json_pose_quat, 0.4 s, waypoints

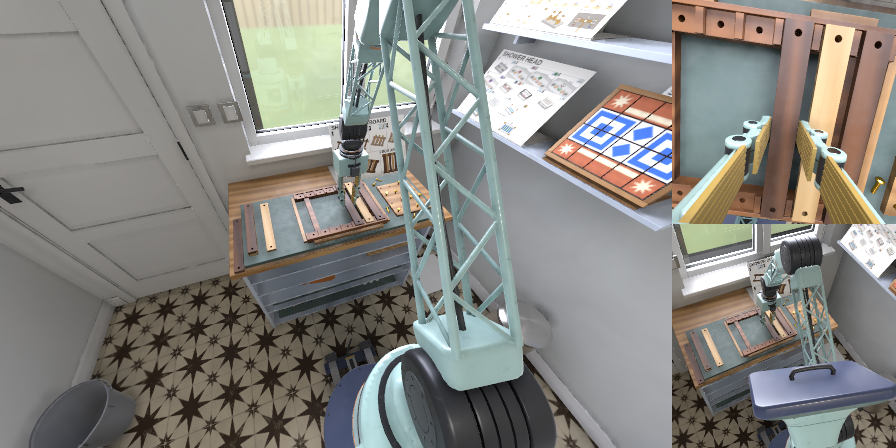R 777 -114 65, 0 0 -100, 0 -100 0, 39. Camera 55 185 749, 64 -21 -74, -32 -95 0
{"arm": {"position": [0.777, -0.114, 0.065], "rotation": [0.000, -1.000, 0.000, -0.001], "gripper": 0.039}}

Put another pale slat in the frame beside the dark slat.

{"arm": {"position": [0.775, -0.081, 0.105]}}
